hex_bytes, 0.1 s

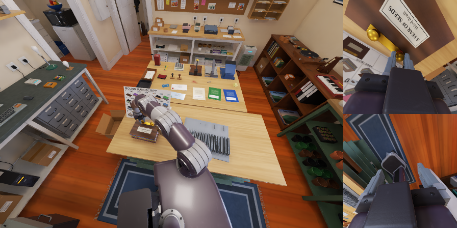R 382 618 -432, 1 100 -1, -41 0 -91, 94. L -249 827 539, 1 100 1, -94 1 -33, 24. Base. Head 80 53. Camera 925, 0 80 60, 100 0 0

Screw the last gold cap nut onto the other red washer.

8008008008008008000008007FF8007F17FA955FFF800800800800800
